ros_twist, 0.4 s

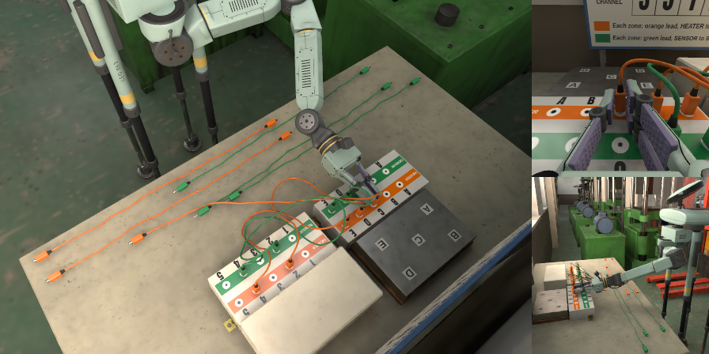R 873 177 91, 99 0 -14, 0 -100 0, 13. Base. Camera 1114 -344 1009, -41 32 -86, 60 80 1

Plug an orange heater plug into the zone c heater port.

twist: {linear: {x: 0.000, y: 0.000, z: -0.017}, angular: {x: 0.01, y: 0.03, z: 0.00}}
gripper: {position: 0.000}
cmd_vel: {linear: {x: 0.000, y: 0.000}, angular: {z: 0.000}}
